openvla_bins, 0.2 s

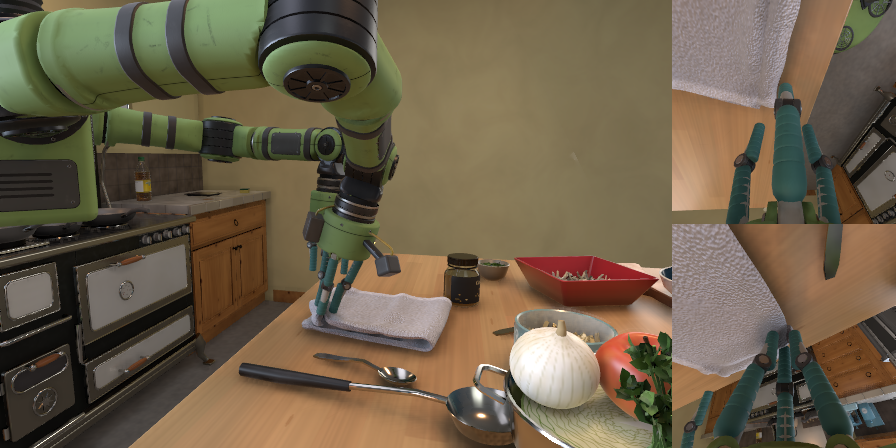R -16 122 669, -28 92 27, -33 17 -93, 15. L -16 85 825, -8 99 13, -92 -2 -40, 56. Camera 271, 0 -99 -15

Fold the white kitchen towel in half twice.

127 128 128 132 127 136 72 128 128 127 117 118 122 148
